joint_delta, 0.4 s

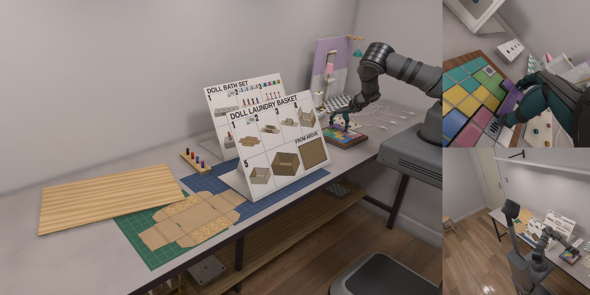R joints 152 -69 125 111 129 51 -104, 505 -118 35, 1 2 -100, 100 -1 1, 66, tips 13 -1 104, 17 77 105, 3 78 105. Torso joints 596. Base. Camera -229 1172 636, 69 -55 -46, -62 -79 1

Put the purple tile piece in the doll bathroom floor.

R520498507489489518513485t499514501i501491501m501495500
